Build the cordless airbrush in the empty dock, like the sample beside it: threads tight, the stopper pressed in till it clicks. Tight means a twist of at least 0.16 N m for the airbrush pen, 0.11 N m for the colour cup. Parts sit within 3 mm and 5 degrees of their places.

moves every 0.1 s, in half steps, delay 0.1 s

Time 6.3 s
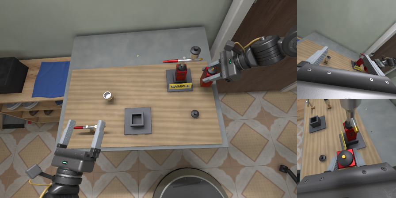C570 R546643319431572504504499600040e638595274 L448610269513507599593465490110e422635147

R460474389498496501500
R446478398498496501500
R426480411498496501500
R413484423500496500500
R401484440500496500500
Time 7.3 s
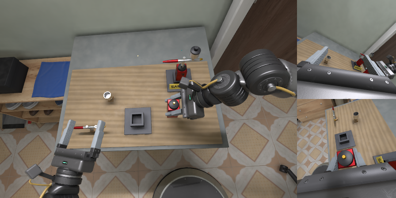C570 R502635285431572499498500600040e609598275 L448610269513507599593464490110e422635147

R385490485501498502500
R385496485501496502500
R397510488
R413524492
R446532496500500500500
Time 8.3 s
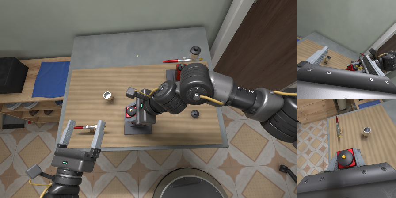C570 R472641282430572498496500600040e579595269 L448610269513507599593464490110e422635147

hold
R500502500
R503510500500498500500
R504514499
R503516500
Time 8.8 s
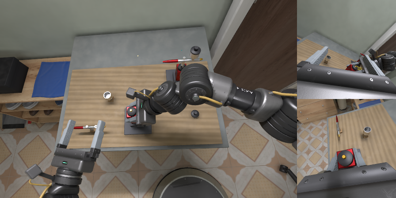C570 R472642282430572497495499600040e579596269 L448610269513507599593464490110e422635147

R502520499
R500528500
R500534500
R500530500
R502522499
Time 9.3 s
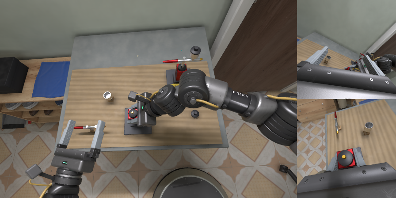C570 R472649282430572497495500600040e579600267 L448610269513507599593464490110e422635147

hold
hold
hold
R500502500500500500526
hold
hold
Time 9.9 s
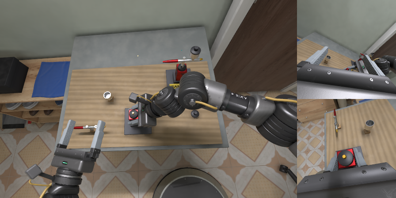C570 R472651282430572497495500600057e579600267 L448610269513507599593464490110e422635147

hold
hold
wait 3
R514480502
R530458502 L498500501498500497460
R548432503 L492508506484498489460
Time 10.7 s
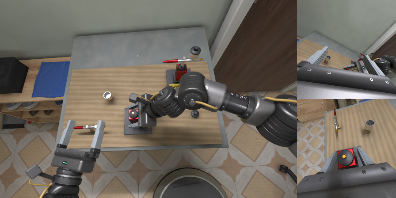C570 R473650282430572497495500600066e580600268 L448610269513507599593464490110e422635147

R561422503 L485516509468496479460
R581422506499500498500e569474530 L477522513456494469460
R595440505e580488524 L477526513450490465463
R605456508 L476526511447484465500
R610470508499500498500 L478526507447482468500e448396580
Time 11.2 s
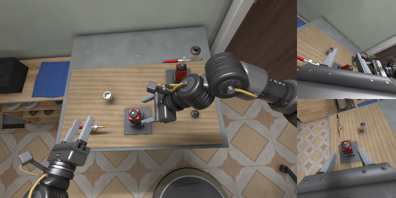C570 R490632283431572497496500600066e597595274 L444614272513531594584446506050e405614155

R612480507 L477528503448478469500e475432588
R610486506500498497500 L478530502448476469500
R612490507 L480532500447472470500e497452601
R615492507e608490495 L482532499446468473500e502448597
R615494507499500498500e614478490 L482532499447466478500e504440590
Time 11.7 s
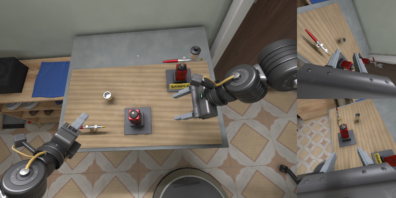C570 R521627285432573498496499600066e628594276 L438623273509571570559439553041e398593181

R612496507e607478485 L486530498450466481500e504426578
R609498507 L486534498452466484500e504412568
R610500506 L480538498452464487500e512408571
R612500507499500498500 L480544498450460491500e521422572
R615500507 L482548496449458494500e531432582
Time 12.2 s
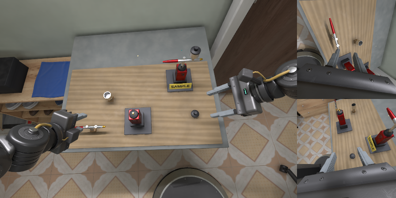C570 R549626286432573498496499600066e655591269 L433632273505593536528464589041e400573200

R610498508e554490476 L480552498452458497500e539446583
R602500507499500498500e577486456 L478558497456460501500e547466580
R582500505e568478460 L480556498467470503500e543482568
R560498502500500500500 L484546499481484502500e526490540
R533498500 L491528502e508496514
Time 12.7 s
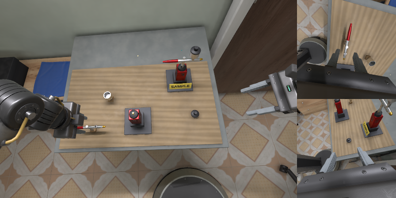C570 R575626288433574498496500600066e673587258 L429646273501600501496499600041e410565217

R514498499
R502500499
hold
hold
hold
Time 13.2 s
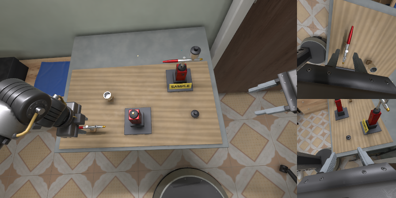C570 R577625288433574497496500600066e674587257 L428648273500600500495500600041e410565217

hold
L500514500e502496503
L501530502501500502486e505496506
L501542502e506500508
L500546500e506506508
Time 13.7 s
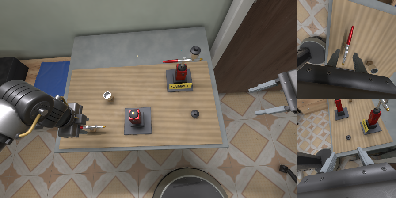C570 R577625288433574497496500600066e674587257 L428652273500600500496500600041e411564219

L500538500
L500526500
L499514498
hold
L500500500
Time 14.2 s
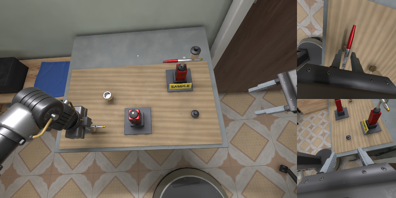C570 R577625288433574497496500600066e674587257 L428660273500600500495500600027e412566219

L501500502500500500472
hold
hold
hold
hold
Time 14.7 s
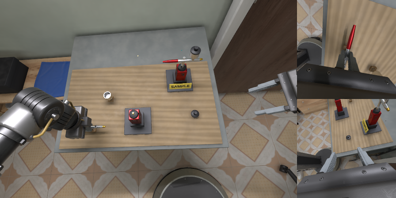C570 R577625288433574497496500600066e674587257 L428660273500600500495500600011e412566220

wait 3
L499476498
L502452499
L517428502e507444502
L535416506e516428511
L557412512e527422519
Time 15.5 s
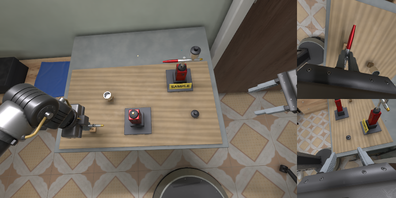C570 R577625288433574497496500600066e674587258 L430650273500600501495499600011e413557219

L575418515e536430527
L587426518e546434533
L593432519e547446534
L597442518e558446539
L599448520500498500500e562446538
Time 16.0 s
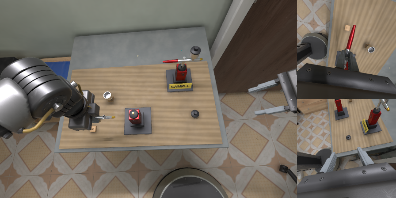C570 R577625288433574497496500600066e674587258 L448632277499600501495499600011e421543225

L600456521e566458540
L600466521e565474541
L586490517e555492538
L567510514
L539526508
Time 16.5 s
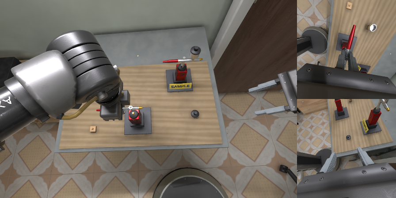C570 R578625288433574497496500600066e674587258 L472622282499600501495499600011e437534235

L515530503
L500522500
hold
L499500498500498500500
hold
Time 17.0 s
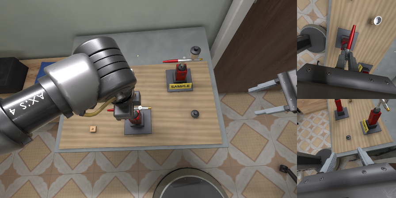C570 R577625288433574497496500600066e674587257 L477628283499600501494499600011e440538238

hold
L500506500
L502514499
L502518499500500497500
L500514500
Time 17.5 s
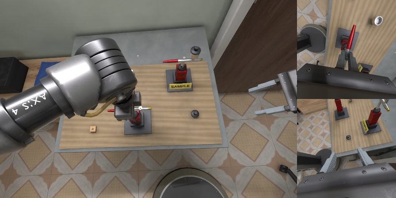C570 R577625288433574497496500600066e674587257 L478629283499600500494500600011e440540239

L500508500
hold
hold
hold
L500504500500516500500
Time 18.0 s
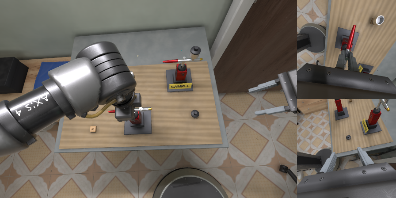C570 R577625288433574497496500600066e674587257 L478631283500600501494499600011e439540239

L500504500497536500500
L500504500497568500500
L500504500500596500500e513482500
L500504500500612500500
L500504500500616500500
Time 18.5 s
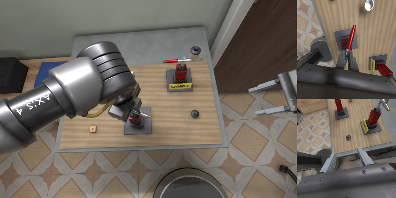C570 R577625288433574497496500600066e674587258 L478631283500600500554500584011e441537239

L500504500500616500500
L500504500500614500500
L500504500500614500500e506494501
L500504500500616500500
L500504500500618500500e498504501
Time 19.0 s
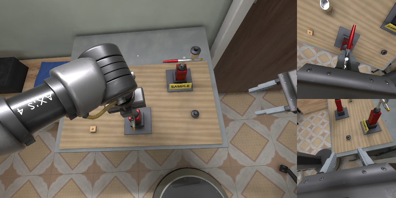C570 R577625288433574497496500600066e674587258 L477631283500600500600500509011e443534239

L500504500500616500500
L500504500500616497500
L500504500500616497500e498504501
L503504500500618500500
L503504500500616500500e496508501
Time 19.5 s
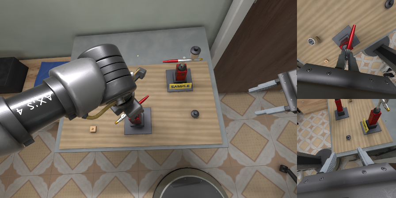C570 R577625288433574497496500600066e674587257 L477631283500600500550500414011e443534239

L503504500500614500500
L500504500500614497500e497504500
L500504500499614498500e497504500
L502504499499610498500
L502504499500588500500
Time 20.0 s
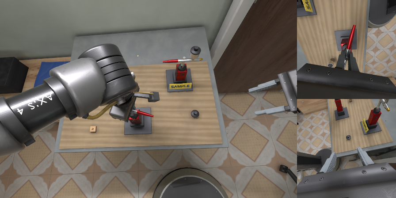C570 R577625288433574497496500600066e674587258 L477631283500600500463500407011e443534239

L502504499500556500533
L502504499499528498500
hold
hold
hold
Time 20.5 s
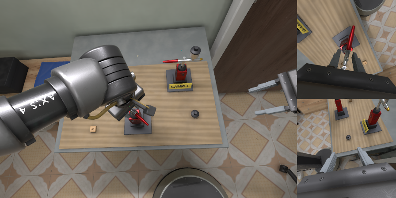C570 R577625288433574497496500600066e674587258 L478631283500600499433500426044e444533239

hold
L500494500500496500500
L500470500500484500500
L500446500501464502500
L500454500501432502500
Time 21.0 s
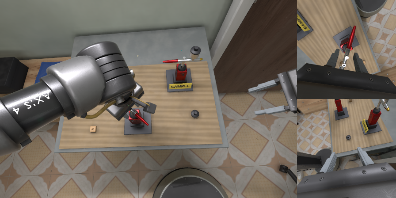C570 R577625288433574497496500600066e674587258 L477626283500600500442500419044e444530237

L502480499500402500500
L500498500500386500500
L498502501500380500500
L498502501500380500500
L499500498500382500500e495514504
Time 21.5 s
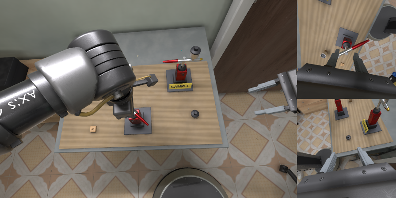C570 R577625288433574497496500600066e674587258 L478623283500600500533500406044e441534237

L502500499498382501500
L502498499500384500500e503496500
L500500500500382500500
L500500500500384500500e502496499
L500500500500382500500e503498500
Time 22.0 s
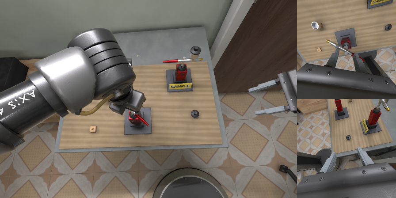C570 R577625288433574497496500600066e674587258 L478623283500600500598499482044e440535237

L499500498498384501500
L500500500500384500500e500498500
L499502498500382500500
L500498500500384500500e500500500
L500500500498384501500e503496500
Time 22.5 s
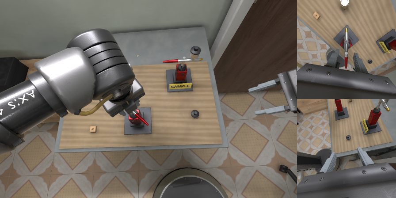C570 R577625288433574497496500600066e674587258 L478623283501600500566500575044e440535237

L500500500498384501500
L500500500498382501500e500500500
L499500498500382500500e502498499
L500498500501382502500
L502500499500382500500e500498500
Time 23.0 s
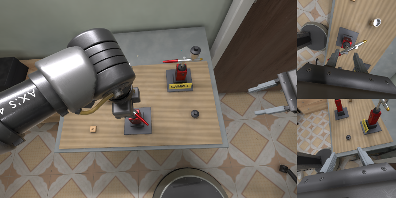C570 R577625288433574497496500600066e674587258 L478623283500600500468500595044e440535237

L500500500500384500500
L500500500500384500500e500500500
L499500498498382501500e504494499
L500498500500384500500
L500502500500388500500
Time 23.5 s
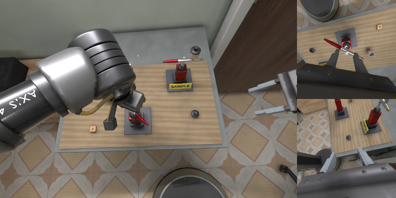C570 R577625288433574497496500600066e674587258 L477623283500600499405500530044e441535238

L499526498500414500500
L499546498500442500500e495532509
L500542500500470500500
L500526500500486500500
hold
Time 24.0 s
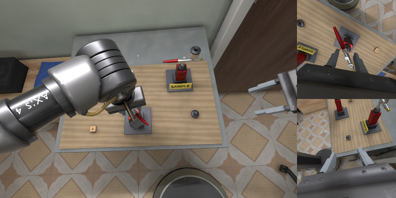C570 R577625288433574497496500600066e674587258 L477630283500600500404500474044e440541239

hold
hold
L500500500500500500460
L500500500500500500460
L500500500500500500461
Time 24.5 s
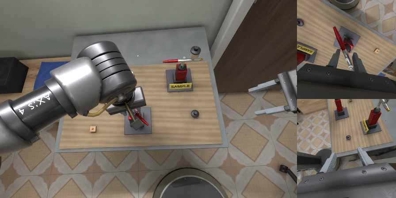C570 R577625288433574497496500600066e674587258 L477631283500600500404500473026e439542239

hold
hold
hold
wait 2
L502500499500544500500
L502500499500588500500
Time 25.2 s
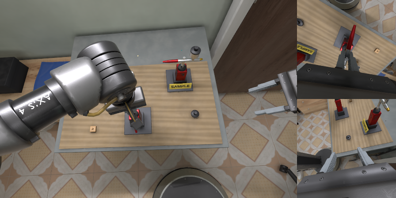C570 R577625288433574497496500600066e674587258 L477631283500600500402500483011e439541239

L502500499500610500500e509480498
L500500500500612500500
L500500500500612500500
L500500500500614500500e512480499
L500500500499614498500
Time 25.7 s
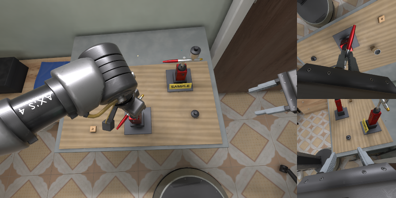C570 R577625288433574497496500600066e674587258 L478631283500600500432500573011e442537239

L500500500499612498500
L500500500500612500500
L502500499502612499500e502494499
L500500500502612499500e494504499
L500500500500612497500
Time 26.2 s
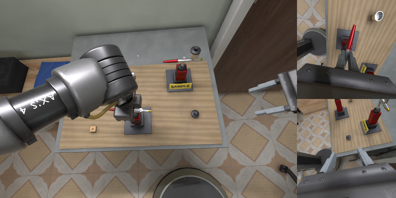C570 R577625288433574497496500600066e674587258 L477631283500600500524500597011e443534239

L500500500499612498500
L502500499500614500500e497504500
L502500499500612500500
L500500500500614497500e494506499
L500500500499612498500
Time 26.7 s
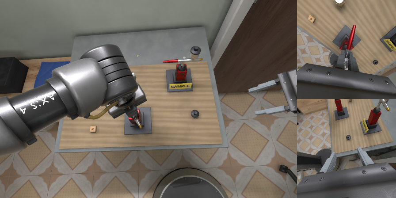C570 R577625288433574497496500600066e674587257 L478631283500600500591501542011e443534239

L500500500500612500500e503496500
L502500499500612500500e497504500
L500500500500612500500
L500500500500612497500e497504500
L500502500500612497500
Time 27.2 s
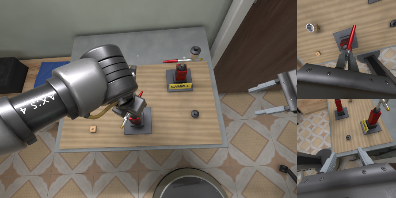C570 R577625288433574497496500600066e674587258 L477631283500600499579500438011e443534239

L500500500502614499500e500500500
L503500500500612500500e498506501
L503500500500612500500
L501502502499612498500e500500500
L500502500500612497500e497500500
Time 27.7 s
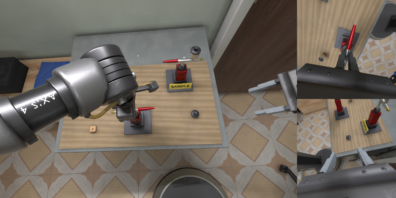C570 R577625288433574497496500600066e674587258 L478631283499600499501499400011e444534239

L500502500500608497500
L500502500502582499500
L502500499500556500533
L502500499500528500500
hold
